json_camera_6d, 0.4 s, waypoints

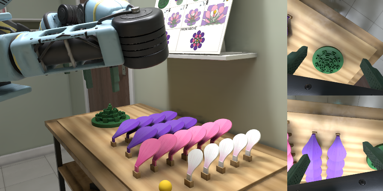R -128 -29 785, 9 96 27, -77 -11 63, 110. L -256 -92 970, 4 98 21, -77 -10 63, 110. Base. Camera 351, -4 -98 -21
{"right": {"position": [-0.128, -0.029, 0.785], "rotation": [-0.631, 0.262, -0.730, -0.770, -0.105, 0.629], "gripper": 0.110}, "left": {"position": [-0.256, -0.092, 0.970], "rotation": [-0.640, 0.187, -0.745, -0.767, -0.102, 0.634], "gripper": 0.110}, "base": [0.000, 0.000, 0.000]}

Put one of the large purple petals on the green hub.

{"right": {"position": [-0.127, -0.029, 0.788], "rotation": [-0.630, 0.258, -0.732, -0.772, -0.105, 0.627], "gripper": 0.110}, "left": {"position": [-0.256, -0.091, 0.973], "rotation": [-0.640, 0.185, -0.746, -0.767, -0.101, 0.634], "gripper": 0.110}, "base": [0.062, 0.049, -0.127]}
